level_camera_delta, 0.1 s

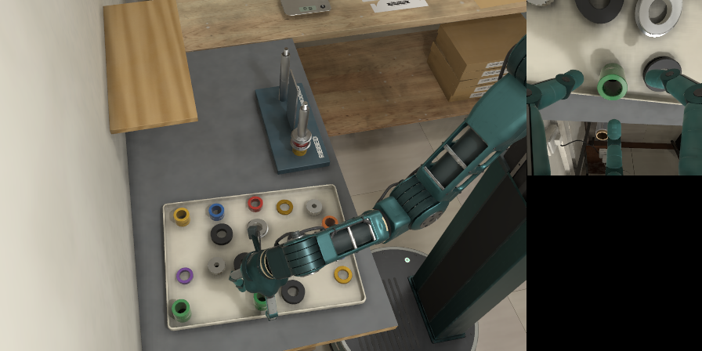R 18 1053 400, 0 100 0, 97 0 -25, 78, tips 0 -48 153, 42 24 153, -40 23 152. Base. Camera 1124, 1 83 56, 100 -2 0

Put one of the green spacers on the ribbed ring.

R499511501500500500493t500506500i495498500m505498501 B500500500
